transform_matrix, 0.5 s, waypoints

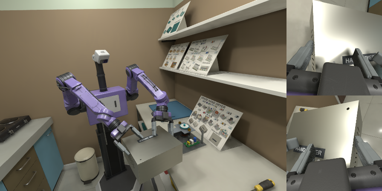R 634 -8 257, 65 43 -63, 29 -90 -31, 94. L 646 162 257, 51 -38 -77, -23 -92 30, 94. Base. Camera 1150 -204 682, -84 44 -30, 49 87 -8
right matrix: 0.700 0.289 0.653 0.634 -0.025 -0.904 0.427 -0.008 0.714 -0.315 -0.625 0.257; gripper: 0.094
left matrix: 0.827 -0.233 0.511 0.646 -0.024 -0.924 -0.382 0.162 0.562 0.304 -0.770 0.257; gripper: 0.094
base: 0.000 0.000 0.000

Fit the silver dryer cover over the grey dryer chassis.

right matrix: 0.697 0.310 0.647 0.633 -0.025 -0.891 0.454 -0.001 0.717 -0.332 -0.613 0.260
left matrix: 0.825 -0.252 0.505 0.645 -0.028 -0.912 -0.410 0.154 0.564 0.324 -0.760 0.259
base: 0.004 0.000 0.062
